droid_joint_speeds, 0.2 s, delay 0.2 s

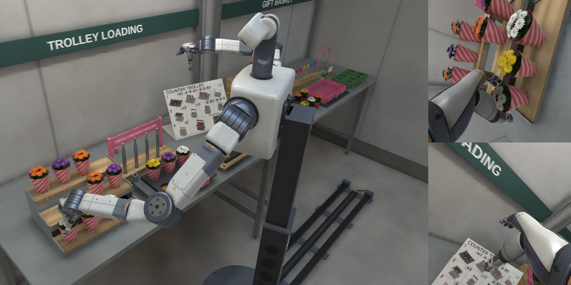R joints 88 82 -82 114 -145 69 -109, 579 -480 485, 37 -21 -91, 78 -45 43, 96, tips 15 -12 123, 21 106 124, 4 106 125, -13 107 122, -28 104 102. L joints 26 45 -26 64 80 -44 -81, 620 439 120, 35 23 -91, -56 83 0, 81, tips 15 1 124, 24 -95 126, 6 -95 126, -10 -40 66, -21 -39 59. Torso joints 933. Base. Camera -211 1174 1132, 29 -80 -53, -93 -37 6

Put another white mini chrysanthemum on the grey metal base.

[0.00, 0.00, 0.00, 0.00, 0.00, 0.00, 0.00, 0.00, 0.000, 0.000, 0.000, 0.000, 0.000, 0.000, 0.000, 0.000, 0.000, 0.000, 0.000, 0.000, 0.000, 0.000, 0.000, 0.00, 0.00, 0.00, -0.01, 0.00, 0.00, 0.00, 0.15, 0.000, 0.000, 0.000, 0.000, 0.000, 0.000, 0.000, 0.000, 0.000, 0.000, 0.000, 0.000, 0.000, 0.000, 0.000, 0.000, 0.000, 0.000, 0.00]
